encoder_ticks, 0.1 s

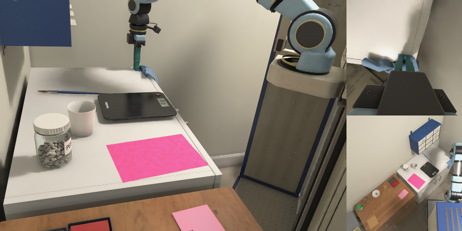R joints 95 55 -7 82 8 44 -63, 66 -750 13, 0 0 -100, -66 -75 0, 8. Torso joints 668. Camera 1102 -112 428, -82 -35 -46, -44 89 10
3124,2672,1973,2978,2136,2546,1332,8,668

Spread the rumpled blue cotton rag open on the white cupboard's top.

3124,2676,1972,2978,2135,2545,1333,9,668
